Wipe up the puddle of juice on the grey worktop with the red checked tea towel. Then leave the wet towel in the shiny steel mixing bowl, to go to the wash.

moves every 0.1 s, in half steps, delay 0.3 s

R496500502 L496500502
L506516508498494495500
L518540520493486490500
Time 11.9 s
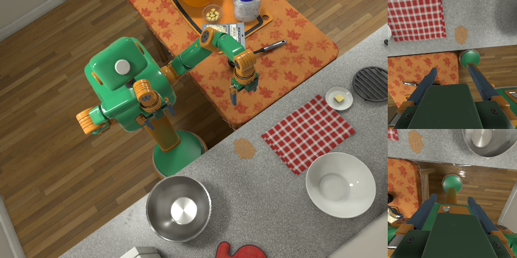C568 R428758356500600500419500441080e381713340 L503761378499600500419500442080e477723415

L529560531489480485500
L537572538487474482500
L540576539486472480500
L540578539486474480500
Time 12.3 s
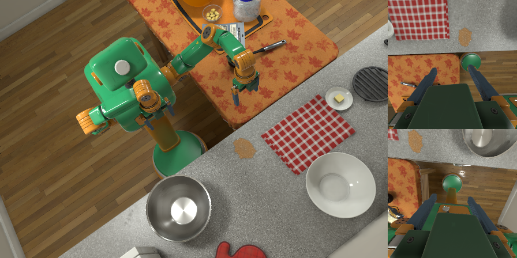C568 R428758356500600500419500441080e381713340 L506767381505600497423502436080e478725421

L533568533489476481500
L525552526492482486500
L522542519494486487500e526632484
L523542516496484486500e511616482
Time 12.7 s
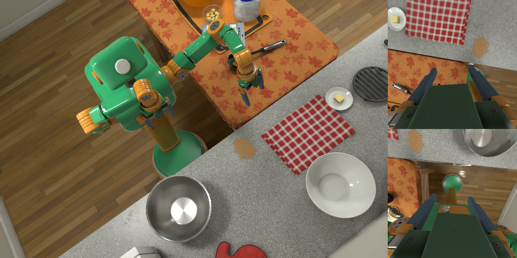C568 R428758357500600500419500441080e381713340 L515785389521597488437504422080e482741438

L531550519493478485500e490590498
L540552521490474483500e479576507
L548548513490476483500
R496500502 L557542500493480485500
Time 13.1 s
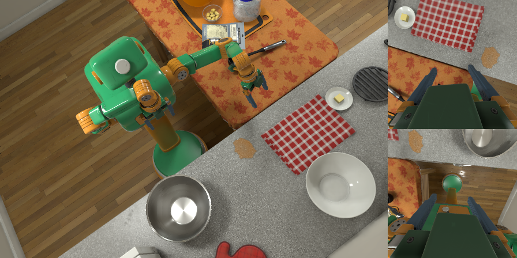C568 R428758356500600500419500441080e381713340 L521794392533593484448504415080e486768438

L572532479494484487500
L585524459495484489500
L587518458495484489500e527470463
L582516463492486488500
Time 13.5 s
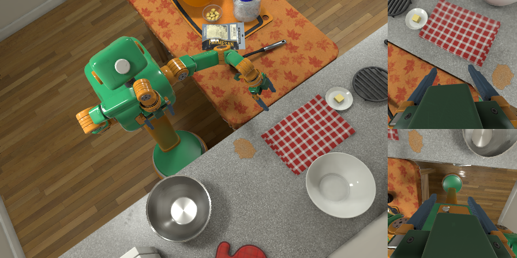C568 R428758357500600500419500441080e381713340 L534805392546587483463501407080e482780438

L573526462493490490500
L566542470497494493500
L556558483499496494500
L547570492
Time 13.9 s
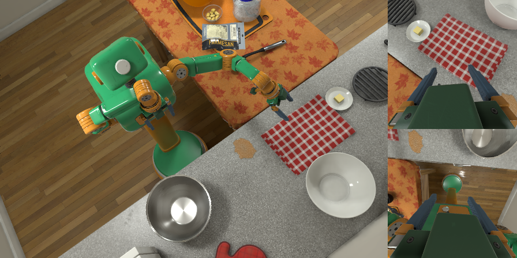C568 R428758356500600500419500441080e381713340 L552810382553584484472500404080e488776429

L535566500
L523554507
L511534510
hold
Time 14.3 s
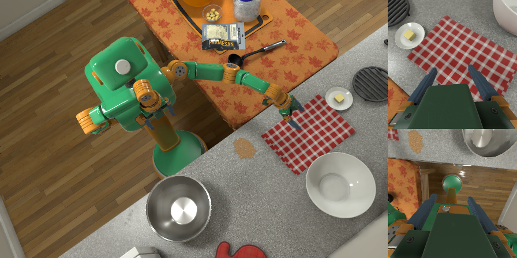C568 R428758356500600500419500441080e381713340 L564823376555582484473499404080e489781416

hold
hold
hold
hold
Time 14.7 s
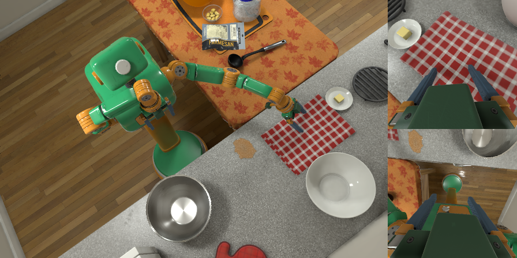C568 R428758356500600500419500441080e381713340 L567829376556582485473500404080e489782412

L495500504
L494498505
L493498503
hold
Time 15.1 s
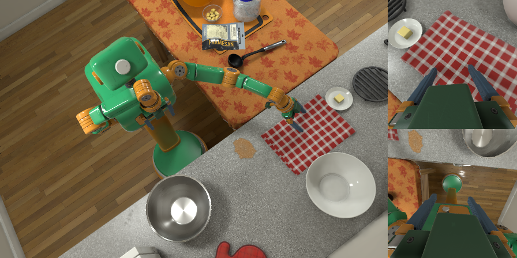C568 R428758356500600500419500441080e381713340 L567829377556582485474500404080e489782412

hold
hold
L496500502
L496506502
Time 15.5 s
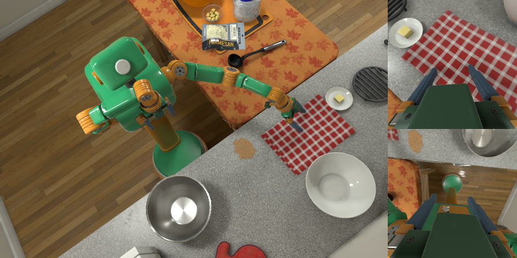C568 R428758356500600500419500441080e381713340 L567829377556582485474500403080e489782413

L495510502
L495508502
L496508502
L496510500
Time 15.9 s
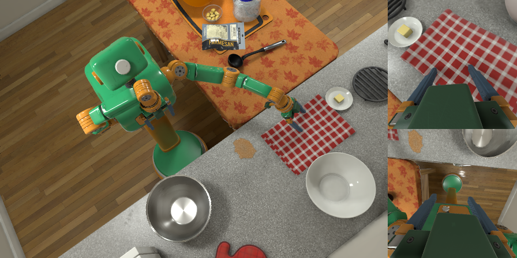C568 R428758356500600500419500441080e381713340 L567831377556582485474500403080e489783412

L496510500
L496510500
L496498500
hold
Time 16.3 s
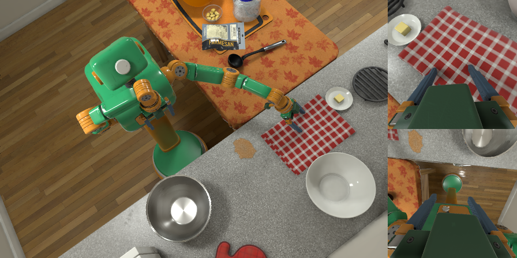C568 R428758356500600500419500441080e381713340 L567833377556582485474500403080e488783412

L500500500
hold
hold
hold
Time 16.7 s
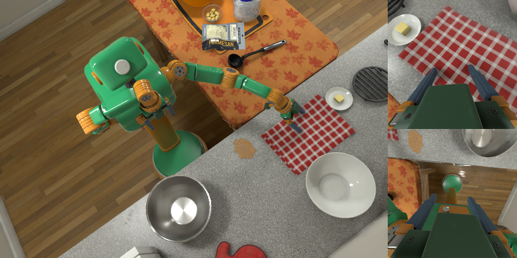C568 R428758356500600500419500441080e381713340 L567833377556582485474501403080e488783412

hold
L496502500
L496504502
hold
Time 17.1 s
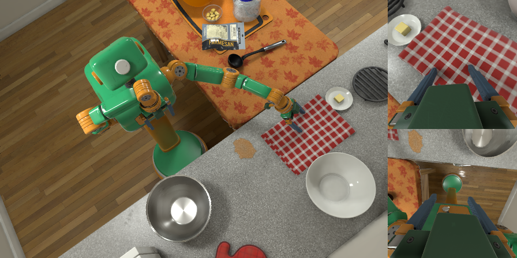C568 R428758356500600500419500441080e381713340 L567833377556582485474500403080e489783412

hold
hold
L497504499
hold
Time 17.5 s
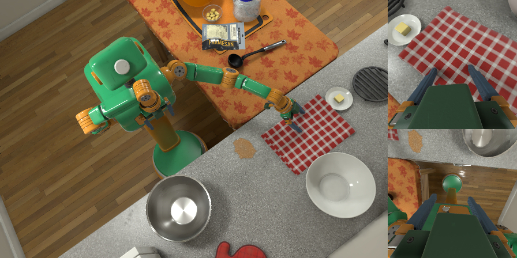C568 R428758356500600500419500441080e381713340 L566833377556582485474501403080e488783412

hold
hold
L496504502499500503492
L496506502
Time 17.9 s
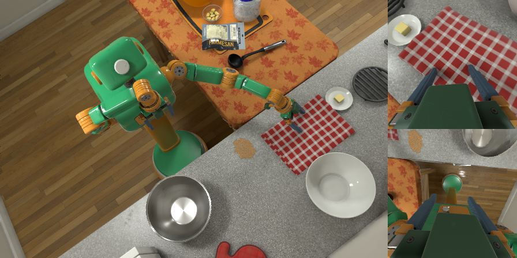C568 R428758357500600500419500441080e381713340 L567833377556581485474501403080e488783412

L497508499500500500490
hold
L496508500499500503490
hold
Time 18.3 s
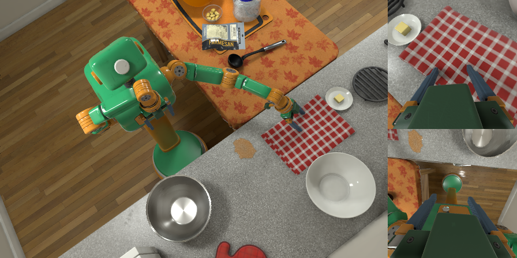C568 R428758356500600500419500441080e381713340 L567833378556582486474501403067e489783412

L498508501499500503490
hold
L497508499498500501490
L497508499498500501490
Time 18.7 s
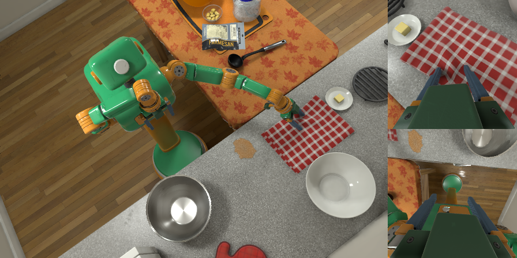C568 R428758356500600500419500441080e381713340 L566833377556582486474501403049e489783411

L498510501501500502490
L498510501501500502490
L497508499499500503490
L497508499499500503490
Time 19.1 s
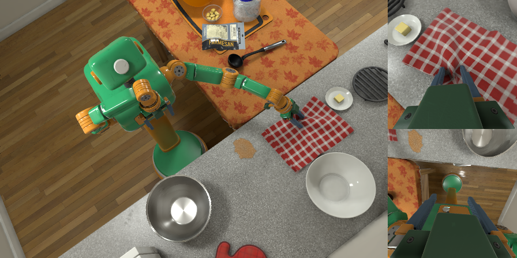C568 R427758357500600500419500441080e381713340 L566833378556581485474501403030e488783412

L497510499499500503490
L497510499499500503490
L496508500501500502494
L497508499501500502494
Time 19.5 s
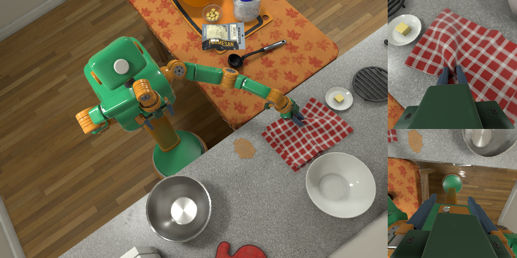C568 R427758357500600500419500441080e381713340 L567833377556581485474501403012e489783411

L497510499
hold
hold
hold
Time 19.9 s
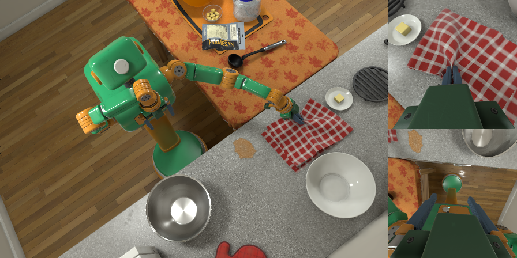C568 R427758357500600500419500441080e381713340 L566833377556581485474501403003e488783411

hold
hold
hold
hold
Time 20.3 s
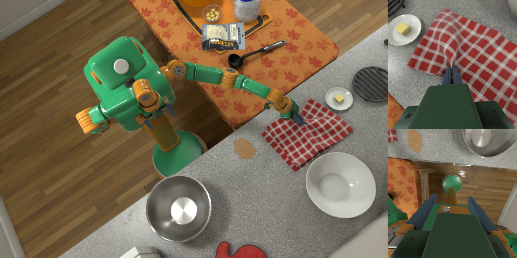C568 R427758357500600500419500441080e381713340 L566833377556581485474501403003e488783411

hold
L497508499499500503512
L497508499499500503528
L498508501501500502500
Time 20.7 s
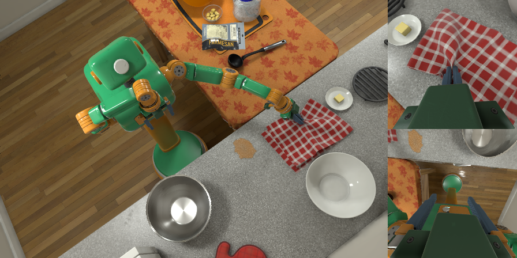C568 R427758357500600500419500441080e381713340 L566833377556581485474501403003e488783411

L497508503501500502517
hold
L497508503501500502516
hold
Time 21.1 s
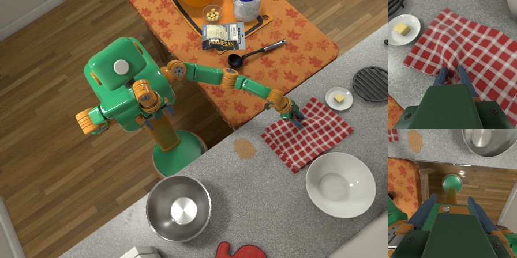C568 R427758356500600500419500442080e381713340 L566833377556581485474500404041e488783411

L499508503501498502517
hold
L497508503503500501500
hold
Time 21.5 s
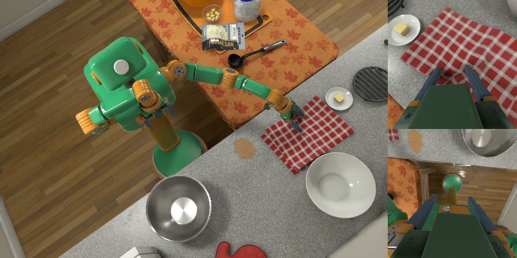C568 R427758356500600500419500441080e381713340 L566833377556581485474501404073e488783411

hold
hold
L499508503
hold
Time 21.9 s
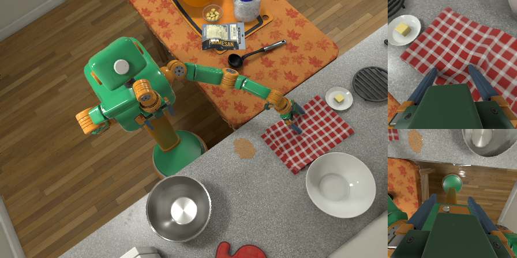C568 R428758356500600500419500441080e381713340 L566833377556581486474502403079e488783411

L497508503501500502492
hold
L499510503501500502493
hold
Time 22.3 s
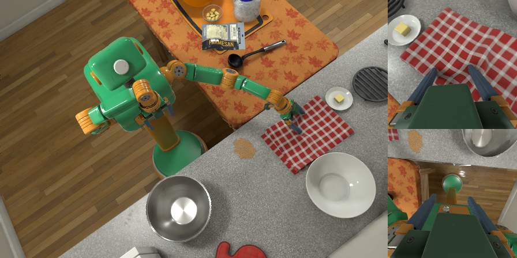C568 R427758356500600500419500441080e381713340 L566833377556581486474502403076e488783411

L499510503501500502490
L499510503501500502490
L499510503501500502490
hold
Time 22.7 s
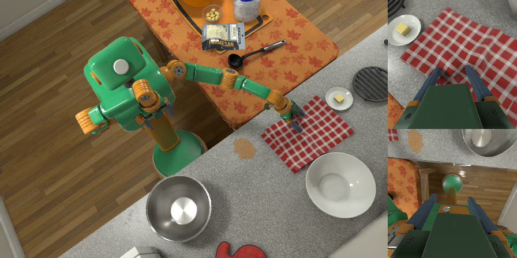C568 R427758356500600500419500441080e381713340 L566833377556581486474502404057e489783411

L498512501501498502490
hold
L498510501499500503490
L499510503499500503490
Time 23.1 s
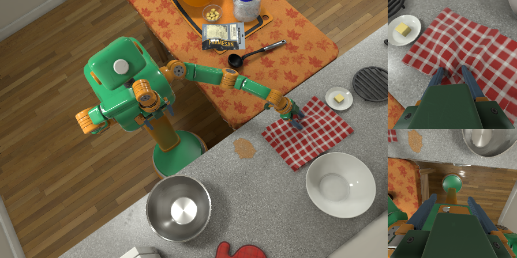C568 R427758356500600500419500441080e381713340 L566833377557581486474502404038e489783411

L499510503501500502490
L498512501501500502490
L498512501501500502491
L498510501501500502491
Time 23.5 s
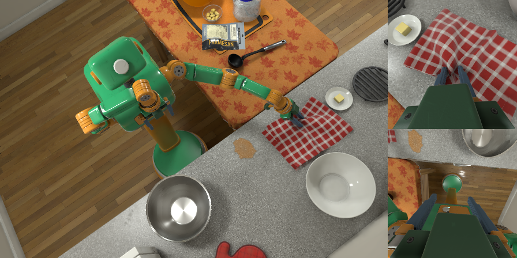C568 R427758356500600500419500441080e381713340 L566833377557581486474502403019e488783411

L497510499500500504494
L498512501500500504495
L497512499501500502500
L497510499
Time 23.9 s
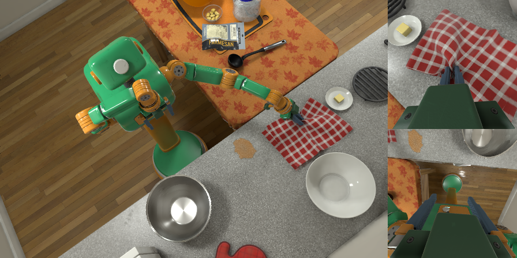C568 R427758357500600500419500441080e381713340 L566833377557581487474502403004e488784411

hold
hold
hold
hold
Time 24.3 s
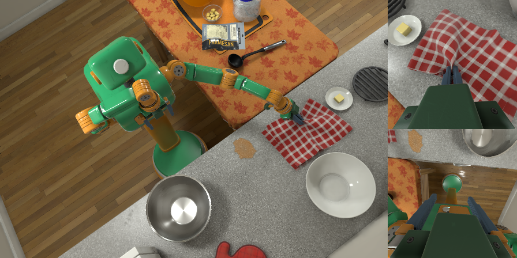C568 R427758357500600500419500441080e381713340 L566833377557581487474502403005e488783411

L489492496500502504500
L479472492501506506500
L468450488502508505500
L454436486503510507500
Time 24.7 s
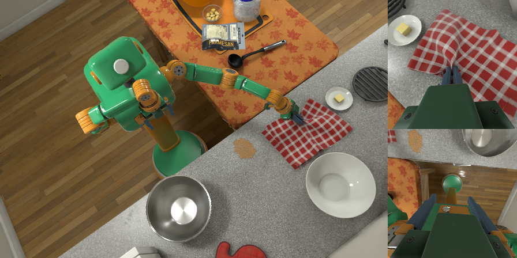C568 R427758357500600500419500441080e381713340 L566833377556582487474502403004e488783411

L438438480503510507500
L430450477503510507500
L420464473506516513500
L410476466506522519500
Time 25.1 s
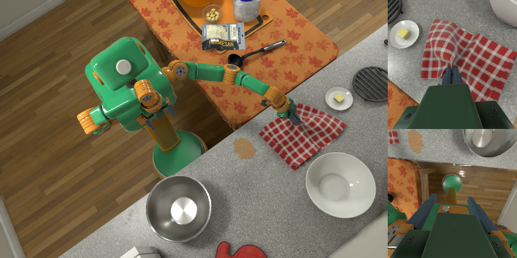C568 R428758356500600500419500441080e381713340 L559822374551584485468503405004e489782415

L404488462506524519500
L400498464507522516500
L396506464507522516500
L398512465508522518500e501498487
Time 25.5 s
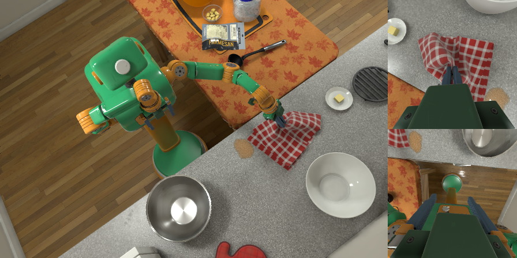C568 R428758356500600500419500441080e381713340 L541814367542589483456503410004e489781417

L406522468506520517500e504490494
L418530474505516515500e502496495
L428542476503512512500e499506492
L437550478502510510500e494516492
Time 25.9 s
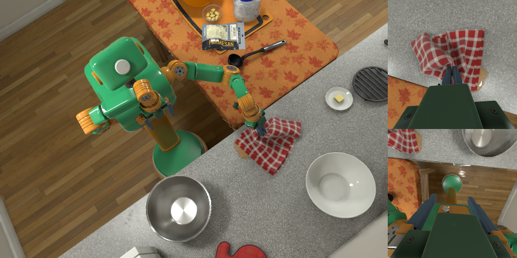C568 R428758356500600500419500441080e381713340 L520816359529594482442503419004e489782414

L451548485501508508500
L467540491502506505500
L483524497502504504500
L492508501
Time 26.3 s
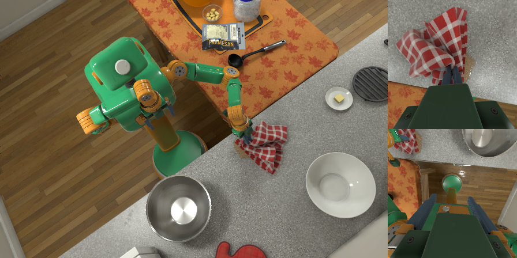C568 R428758356500600500419500441080e381713340 L506826354521596483435501424004e488783413

hold
L498504501
hold
hold
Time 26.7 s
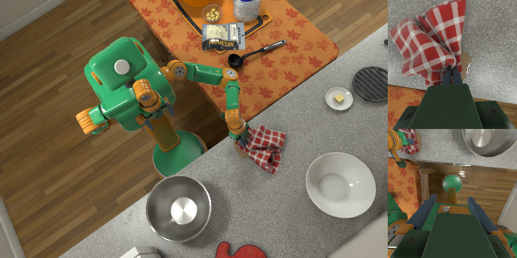C568 R428758356500600500419500441080e381713340 L503830353519597483434500425004e487786412

L496502502
L491502500
L485504496
L488504483
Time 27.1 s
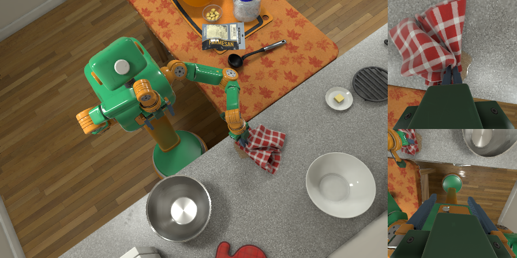C568 R428758356500600500419500441080e381713340 L503830353519597483434500425004e487786412

L499502470
L520500462
L540502467498500501500
L550502490
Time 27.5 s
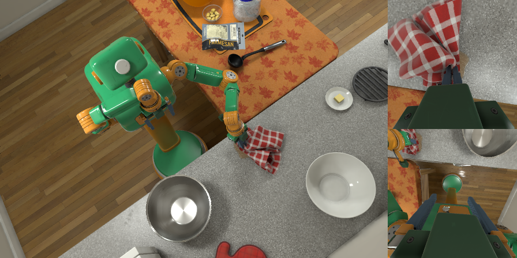C568 R428758357500600500419500441080e381713340 L501830350519597484434500425004e487787410

L551500516
L530500541
L504502557
L483502558
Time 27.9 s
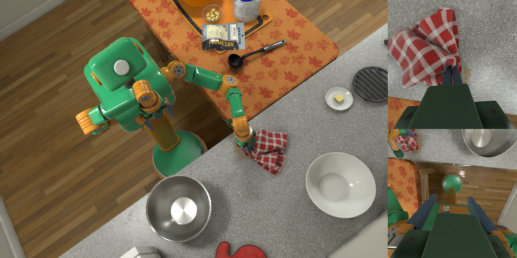C568 R428758356500600500419500442080e381713340 L510831346517597484433499425004e487785404

L464502551
L449502537
L441502520
L439504497
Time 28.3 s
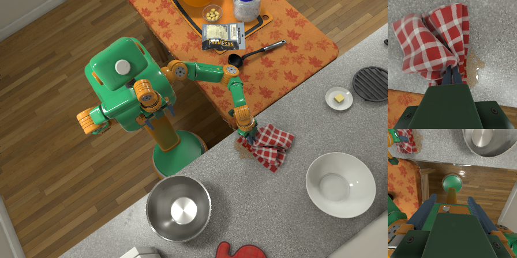C568 R428758357500600500419500441080e381713340 L510831357518597482434499425004e488784415

L443504475
L459504457
L480504446
L502502442
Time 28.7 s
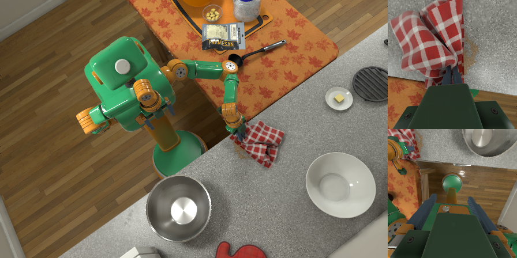C568 R428758357500600500419500441080e381713340 L499831359519597483434500425004e487785420

L524502445
L539504456
L551502468
L559502489
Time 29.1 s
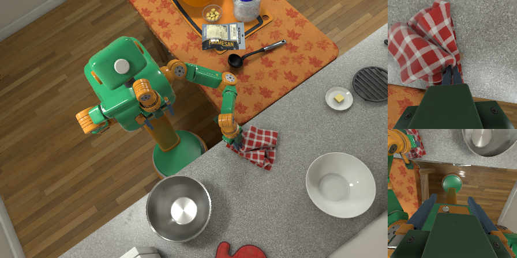C568 R427758357500600500419500441080e381713340 L497831348518597484434500425004e486788408

L557504509
L544502533
L526502552
L504504562
